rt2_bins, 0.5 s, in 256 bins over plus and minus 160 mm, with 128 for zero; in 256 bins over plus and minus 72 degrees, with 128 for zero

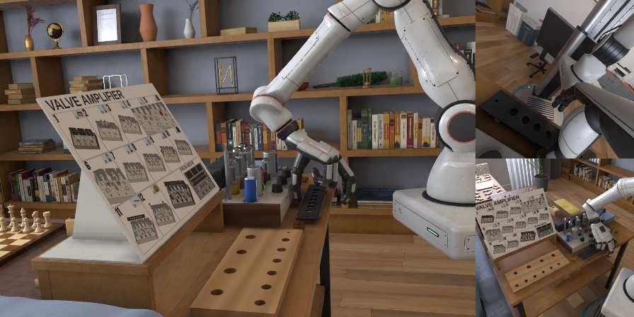R 350 -188 808, 0 0 -100, -93 36 0, 104, tips 21 4 177, 34 129 178, 9 129 178, -14 57 94, -30 56 85. Base. Camera 700 1028 1178, -10 -98 -20, -99 12 -6

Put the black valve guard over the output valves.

0 128 128 126 128 128 128 70 128 130 128 128 125 128 128 124 128 128 128 128 128 128 128 128 128 128
